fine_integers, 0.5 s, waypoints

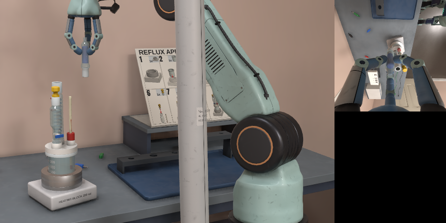R 505 222 1285, 0 -1 -100, -88 48 -1, 16, tips 0 -16 146, 14 8 145, -14 8 145. Base. Camera -776 640 1403, 86 -46 -21, -46 -89 3
50549,22240,128452,-16020,27014,-124,1637,0,-1620,14570,1352,832,14541,-1440,804,14545,0,0,0

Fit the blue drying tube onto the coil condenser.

47874,28658,129391,-16321,26822,-83,145,0,-498,14033,-21,109,13827,37,18,13720,7,7,0
